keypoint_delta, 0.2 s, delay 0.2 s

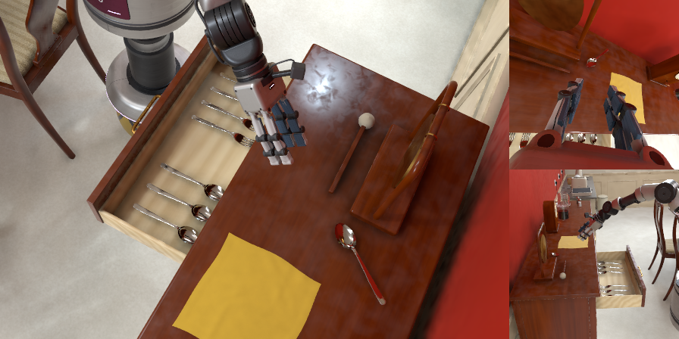R 137 946 473, 46 70 -55, -51 -30 -81, 49. Camera 1274, 7 91 41, 100 -8 0

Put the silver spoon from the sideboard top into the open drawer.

R566515451510452452551452504
